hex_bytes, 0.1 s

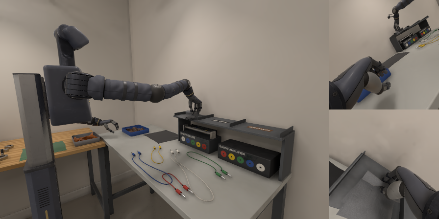R 200 197 1090, -7 100 -4, 84 8 53, 0, tips 16 43 123, 22 58 126, 4 57 125, -13 53 122, -27 54 109. L -430 360 1264, 63 78 -4, -77 61 -16, 25, tips 15 -27 125, 21 -67 126, 4 -67 126, -13 -67 122, -28 -70 109. Base. Camera 432, 0 15 99, 100 2 0

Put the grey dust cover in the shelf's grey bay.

80C8498087BB7FF80CFFF800800800800800800800800800800800800800800800800800800800800800BB9800800800800800800800800800800800800800800800800800800
